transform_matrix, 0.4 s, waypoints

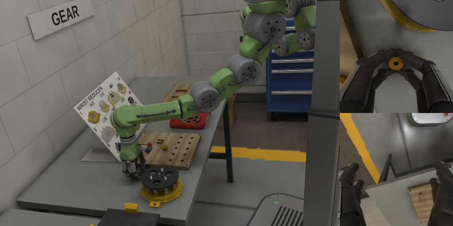R 377 -371 144, 0 0 -100, 0 100 0, 126, tips 18 -74 147, 18 74 147, -18 74 147, -18 -74 147. L 457 596 -2, 0 -1 -100, -19 98 -1, 0, tips 19 5 147, 18 -7 148, -18 -7 146, -18 6 146. Base. Camera -330 1333 761, 55 -71 -44, -82 -56 -14
right matrix: -1.000 0.000 -0.001 0.377 0.000 1.000 0.000 -0.371 0.001 0.000 -1.000 0.144; gripper: 0.126; thumb: 0.018 -0.074 0.147; index: 0.018 0.074 0.147; middle: -0.018 0.074 0.147; ring: -0.018 -0.074 0.147
left matrix: -0.982 -0.187 0.000 0.457 -0.187 0.982 -0.006 0.596 0.001 -0.006 -1.000 -0.002; gripper: 0.000; thumb: 0.019 0.005 0.147; index: 0.018 -0.007 0.148; middle: -0.018 -0.007 0.146; ring: -0.018 0.006 0.146
base: 0.000 0.000 0.000

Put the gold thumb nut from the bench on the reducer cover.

right matrix: -1.000 0.000 -0.002 0.377 0.000 1.000 0.001 -0.371 0.002 0.001 -1.000 0.144
left matrix: -0.982 -0.187 0.000 0.457 -0.187 0.982 -0.006 0.596 0.001 -0.005 -1.000 0.054; thumb: 0.019 -0.004 0.143; index: 0.018 0.008 0.141; middle: -0.018 0.003 0.141; ring: -0.018 -0.005 0.141
